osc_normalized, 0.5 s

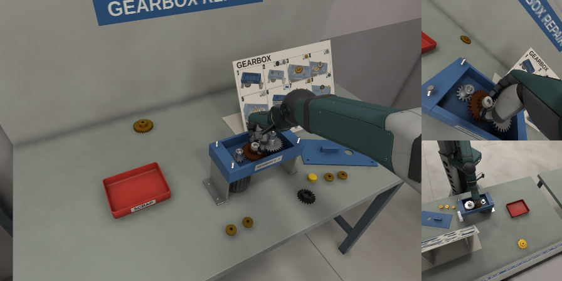R 512 -388 149, 0 0 -100, 74 -67 0, 21, tips 15 22 124, 15 72 126, 6 44 74. Base. Camera 364 178 699, 33 -64 -69, -88 -48 3

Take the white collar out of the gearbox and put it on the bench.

[0.000, 0.000, 0.000, 0.000, 0.000, 0.000, 0.80, 0.000, 0.051, 0.000, 0.001, -0.055, 0.001, 0.000, 0.000, 0.000, 0.000, 0.000, 0.000]
